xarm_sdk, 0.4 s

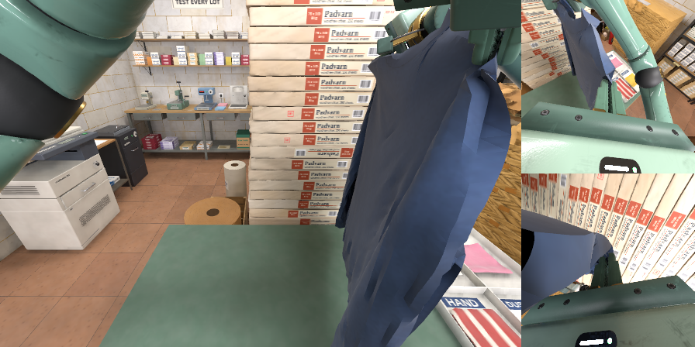R 711 -297 1515, 94 4 -33, 26 53 81, 3. L 326 -189 1517, 57 -64 -52, -76 -65 -2, 3. Base. Head 0 27. Camera 128 0 1503, 89 0 -46, 0 -100 0
right.set_servo_cartesian([710.9, -296.7, 1514.5, 112.1, 29.0, 103.8])
right.set_gripper_position(27)
left.set_servo_cartesian([325.7, -189.4, 1517.5, -177.4, -58.6, -51.4])
left.set_gripper_position(25)
base.move(0.0, 0.0, 0.0)
head.move(0.1, 27.1)

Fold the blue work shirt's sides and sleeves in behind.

right.set_servo_cartesian([717.3, -293.8, 1506.6, 112.3, 35.1, 103.9])
right.set_gripper_position(15)
left.set_servo_cartesian([319.8, -253.4, 1508.8, -193.9, -60.0, -36.9])
left.set_gripper_position(11)
